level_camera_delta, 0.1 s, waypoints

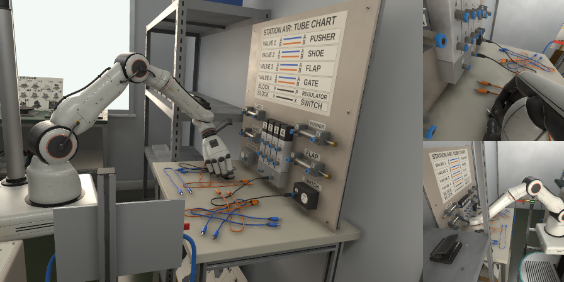R 114 452 1195, 38 92 6, 14 0 -99, 3, tips 24 48 155, 26 83 157, 9 62 105, -14 57 94, -30 56 85. Base. Camera 1311, 2 24 97, 100 -8 0

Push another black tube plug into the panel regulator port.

R500502500500500500497t501504498i501497498m500500499r500500499l500500498 B500500500
